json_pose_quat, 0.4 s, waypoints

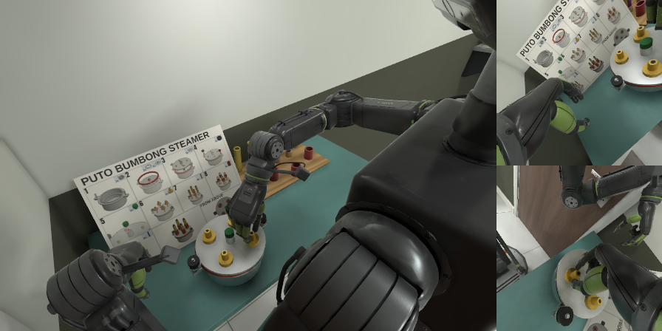R 317 115 946, 0 0 -100, -27 96 0, 11, tips 14 30 125, 18 66 126, 6 45 69, -10 41 62, -22 41 56. L 369 369 972, 0 0 -100, -93 36 0, 41, tips 15 -19 124, 23 -75 125, 6 -75 125, -10 -40 66, -22 -39 60. Base. Camera 11 356 1470, 61 -49 -62, -66 -75 -6
{"right": {"position": [0.317, 0.115, 0.946], "rotation": [0.000, 0.138, -0.990, 0.000], "gripper": 0.011, "thumb": [0.014, 0.030, 0.125], "index": [0.018, 0.066, 0.126], "middle": [0.006, 0.045, 0.069], "ring": [-0.010, 0.041, 0.062], "little": [-0.022, 0.041, 0.056]}, "left": {"position": [0.369, 0.369, 0.972], "rotation": [0.001, -0.568, 0.823, 0.000], "gripper": 0.041, "thumb": [0.015, -0.019, 0.124], "index": [0.023, -0.075, 0.125], "middle": [0.006, -0.075, 0.125], "ring": [-0.010, -0.040, 0.066], "little": [-0.022, -0.039, 0.060]}, "base": [0.000, 0.000, 0.000]}

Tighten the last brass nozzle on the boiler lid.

{"right": {"position": [0.316, 0.115, 0.946], "gripper": 0.000, "thumb": [0.006, 0.042, 0.124], "index": [0.026, 0.054, 0.124], "middle": [0.006, 0.045, 0.068], "ring": [-0.010, 0.041, 0.063], "little": [-0.021, 0.041, 0.056]}, "left": {"index": [0.023, -0.074, 0.125], "little": [-0.021, -0.039, 0.060]}}
